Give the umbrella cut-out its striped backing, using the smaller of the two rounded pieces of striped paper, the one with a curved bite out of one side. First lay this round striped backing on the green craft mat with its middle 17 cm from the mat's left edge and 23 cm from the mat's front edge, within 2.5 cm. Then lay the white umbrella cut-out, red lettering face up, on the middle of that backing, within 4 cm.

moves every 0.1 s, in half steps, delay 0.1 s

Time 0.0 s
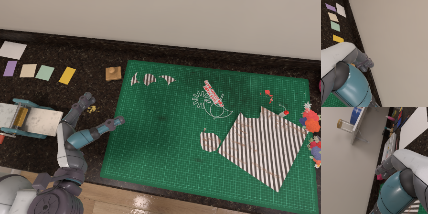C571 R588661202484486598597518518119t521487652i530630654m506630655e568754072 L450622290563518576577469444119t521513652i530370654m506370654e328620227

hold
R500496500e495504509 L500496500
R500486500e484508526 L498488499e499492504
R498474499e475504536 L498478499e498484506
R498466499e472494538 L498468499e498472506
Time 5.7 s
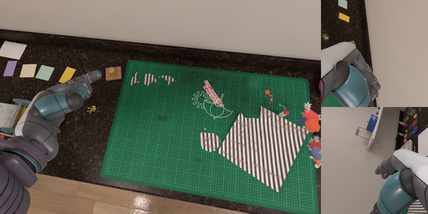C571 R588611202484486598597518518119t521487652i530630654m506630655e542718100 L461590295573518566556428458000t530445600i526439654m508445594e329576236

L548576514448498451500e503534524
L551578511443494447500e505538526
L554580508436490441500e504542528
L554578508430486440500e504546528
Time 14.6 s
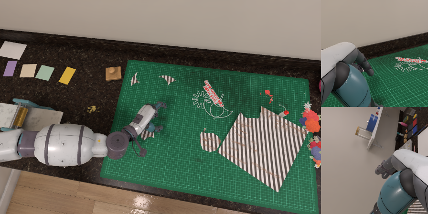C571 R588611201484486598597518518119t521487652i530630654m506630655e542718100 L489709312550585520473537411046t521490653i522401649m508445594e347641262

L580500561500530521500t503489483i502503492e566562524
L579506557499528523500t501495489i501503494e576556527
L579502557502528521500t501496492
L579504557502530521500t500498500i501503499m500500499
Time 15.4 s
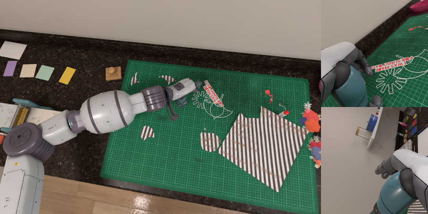C571 R588611202484486598597518518119t521487652i530630654m506630655e542718101 L522712337523597504428520434029t524476635i525409635m508445593e388659273

L578510554502528521500
L571512548502526521500
L563512542503522520500e626488496
L549508533504516514500
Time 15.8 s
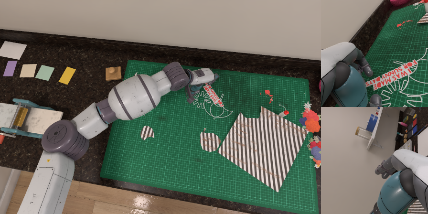C571 R588611202484486598597518518119t521487652i530630654m506630655e542718101 L537714348508600500414507450028t524475633i525408635m508445593e417660274

L524502518504508507500
hold
hold
hold
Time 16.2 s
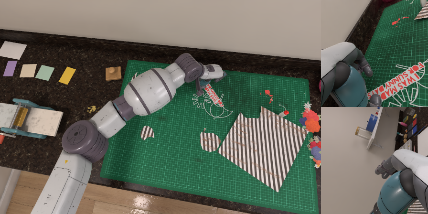C571 R588611201484486598597518518119t521487652i530630654m506630655e542718100 L542715351503600502411503455028t524475633i525408635m508445593e425658273

hold
L502502501
L500502500
hold
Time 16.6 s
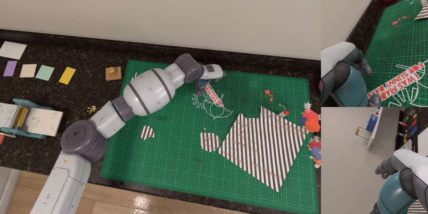C571 R588611202484486598597518518119t521487652i530630654m506630655e542718100 L542715351503600502411504455028t524475633i525408635m508445593e424658273

hold
L500502500
hold
hold
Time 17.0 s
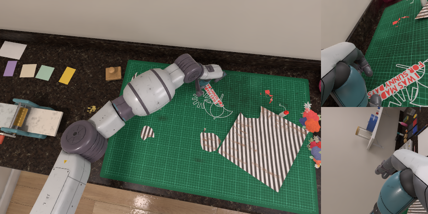C571 R588611202484486598597518518119t521487652i530630654m506630655e542718100 L541715351503600502411504455028t524475633i525408635m508445593e424659273

L498508501
L495520503
L495526503
L498524501
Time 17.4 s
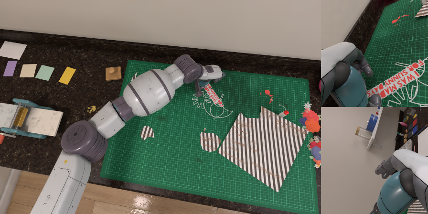C571 R588611201484486598597518518119t521487652i530630654m506630655e542718100 L541718351503600502411504455028t524475633i525408635m508445593e424660273

L499522502
L500522500
L500524500
L498530499
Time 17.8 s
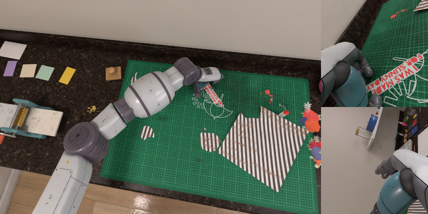C571 R588611201484486598597518518119t521487652i530630654m506630655e542718100 L541722351503600502411504455028t524475633i525408635m508445593e425662272

L498534499
L500534500i500501500
Lt501502502
Li500502500
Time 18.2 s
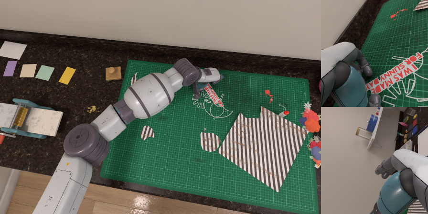C571 R588611201484485598597518518119t521487652i530630654m506630655e541718100 L540723351504600502411504455028t523474632i525407634m508445593e426662272

Li500502501
Lt500497502i500505501
Lt501497502
hold
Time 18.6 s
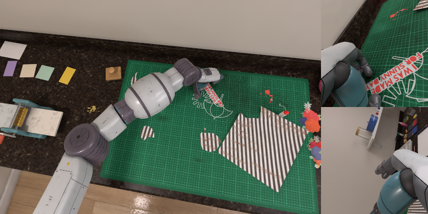C571 R588611201484485598597518518119t521487652i530630654m506630655e541718100 L541723351503600502411504455027t523474632i525409634m508445593e426662272

Lt501497502i501504501
Lt501497502
Li500504501
Lt500496501i500504501
Li500504501
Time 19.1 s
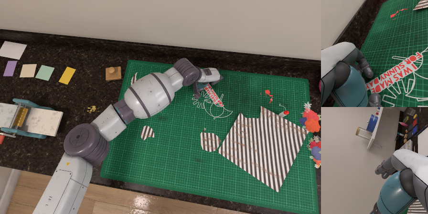C571 R588611201484485598597518518119t521487652i530630654m506630655e542718100 L540723351503600502411504455023t524473632i525414634m508445593e426662272

Li500504501
Lt500497502i500504501
Lt500497502i500504501
Lt501501502i500500501
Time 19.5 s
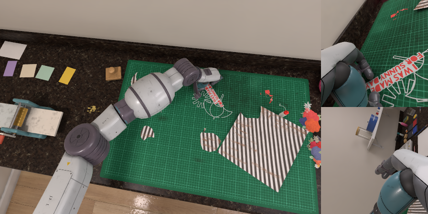C571 R588611201484485598597518518119t521487652i530630654m506630655e542718100 L541723351504600502411504455018t523469632i526417634m508445593e426662272

Lt501498501i500502500m500500499
Li500503500m501500498
Lm501500497
hold
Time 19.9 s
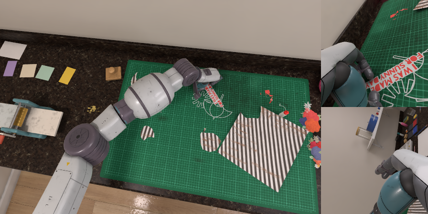C571 R588610201484485598597518518119t521487652i530630654m506630655e542718100 L540723351504600502411504455016t523468632i526417634m509445591e425662272

hold
L502524501
L502516501m500500499
L502508501
L502502501t501499500m500500499
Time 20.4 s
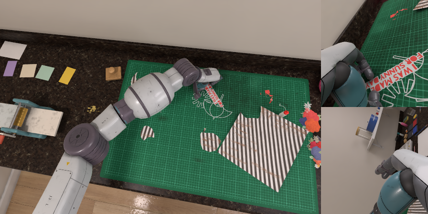C571 R588611201484486598597518518119t521487652i530630654m506630655e542718100 L540723351503600502411504455016t523468633i526417635m509445589e425662272

L502494501m500500499
L500484500t501497499i501503499
L500474500t500496499i500503499m500500498
L501474498i500504499m500500497
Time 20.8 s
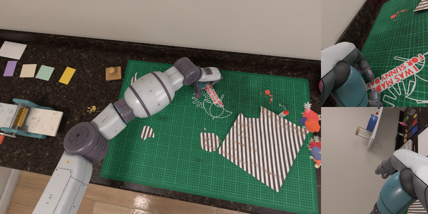C571 R588611202484486598597518518119t521487652i530630654m506630655e542718101 L541720352503600502411504455013t524466632i526421634m509445588e424661273

L501484498t500499501i500499501m499500505
Lt500499501i500500501
Lt500500501i500497501
L500502500i500498501m500500502
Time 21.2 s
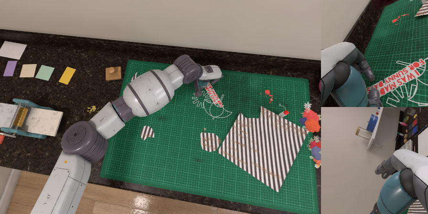C571 R588611201484486598597518518119t521487652i530630654m506630655e542718101 L541717351503600502411504455009t524463633i526422634m508445592e424660273

Lt500502501i499497501
L498504499t500505500i499494500
L498510499t500509500i499492500
L500514500t500511502i499490500
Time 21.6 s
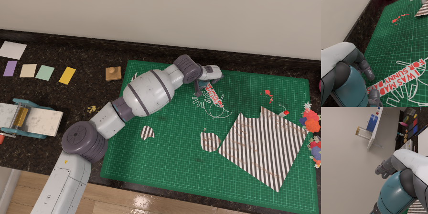C571 R588611201484486598597518518119t521487652i530630654m506630655e542718101 L540717351503600502411504455015t524466633i526417635m508446593e424660273

L500514500t500508501e500498500
L500514500t500504500
L499514502
L500518500t500500499
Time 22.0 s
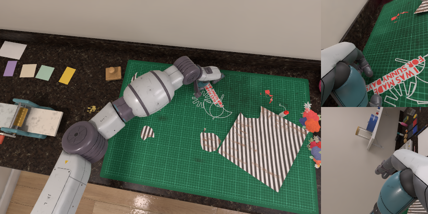C571 R588611202484486598597518518119t521487652i530630654m506630655e542718100 L540720351503600502411504455028t524475634i525409635m508446593e424661273

L500520500
L500528500
L498532499
L498534499
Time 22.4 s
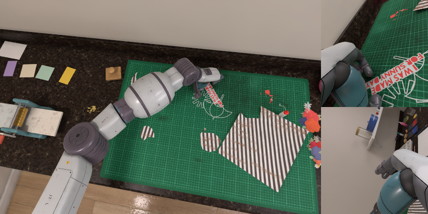C571 R588610201484485598597518518119t521487652i530630654m506630655e541718100 L541723351504600502411504455028t524475632i525408635m508446593e425662272

hold
Lt500501502i500501501
Lt500501503
Lt500500502i500502501
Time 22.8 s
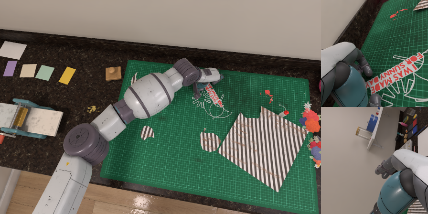C571 R588611201484485598597518518119t521487652i530630654m506630655e541718100 L540723351504600502411504455028t524474632i525407634m508446593e425662272

Lt500496502i500505501
hold
Li500504501
Lt500498501i500504501
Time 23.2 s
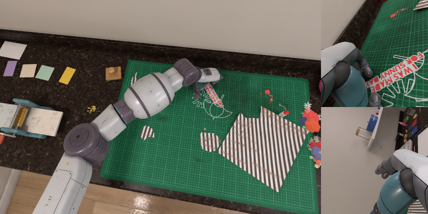C571 R588611201484485598597518518119t521487652i530630654m506630655e541718100 L540723351504600502411504455022t524471632i525411634m508446593e425662272

L500532500t500498501i500504501
Li500504501
Lt500498502i500504501
Lt500498502i500504501
Lt500498502i500504501
Lt501498502
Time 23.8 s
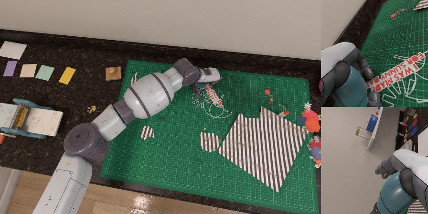C571 R588611201484485598597518518119t521487652i530630654m506630655e541718100 L540723351504600502411504455017t523468632i526417634m508446593e425662272

Lt501497501i500504501
hold
Lt501497501i500503501
Lt501497501i500499501
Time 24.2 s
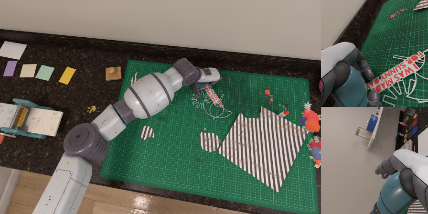C571 R588611201484485598597518518119t521487652i530630654m506630655e542718100 L540723351504600502411504455014t523466632i526418634m508446593e425662272

Lt501497501
Lt501496501
Li500499502
hold
L502530501t501499501i500501501
L502522501t502492498i501508498m500500497
L504514501t502485495i502514495m500501496
